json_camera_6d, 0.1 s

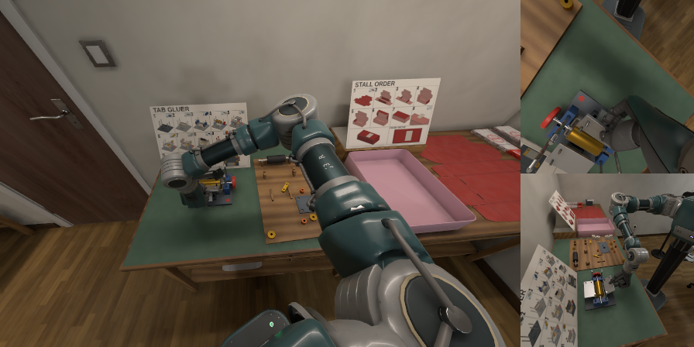R -209 64 655, -7 -17 98, 5 98 17, 0, tips 15 39 124, 23 55 126, 5 55 125, -10 42 56, -22 42 51. Base. Head -30 47. Camera 620, 0 -68 -73
{"arm": {"position": [-0.209, 0.064, 0.655], "rotation": [0.996, -0.067, 0.063, 0.055, 0.984, 0.171], "gripper": 0.000, "thumb": [0.015, 0.039, 0.124], "index": [0.023, 0.055, 0.126], "middle": [0.005, 0.055, 0.125], "ring": [-0.010, 0.042, 0.056], "little": [-0.022, 0.042, 0.051]}, "base": [0.000, 0.000, 0.000], "head": [-0.527, 0.820]}

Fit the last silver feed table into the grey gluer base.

{"arm": {"position": [-0.208, 0.063, 0.653], "rotation": [0.996, -0.067, 0.061, 0.046, 0.954, 0.297], "gripper": 0.000, "thumb": [0.018, 0.061, 0.115], "index": [0.021, 0.043, 0.121], "middle": [0.005, 0.044, 0.119], "ring": [-0.010, 0.042, 0.056], "little": [-0.021, 0.041, 0.052]}, "base": [0.000, 0.000, 0.000], "head": [-0.527, 0.820]}
